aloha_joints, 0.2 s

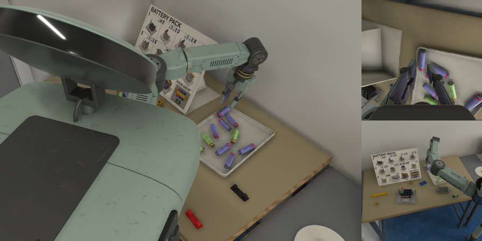R joints -19 104 98 72 88 96 146, 840 -118 76, 9 27 -96, -29 -91 -28, 25. Torso joints 619. Base. Camera -229 -298 925, 70 25 -67, 33 -94 0
[-0.327, 1.819, 1.708, 1.255, 1.530, 1.678, 2.553, 0.21, 0.619, 0.000, 0.000, 0.000]

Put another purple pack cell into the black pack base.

[-0.297, 1.790, 1.735, 1.219, 1.567, 1.641, 2.617, 0.21, 0.619, 0.000, 0.000, 0.000]
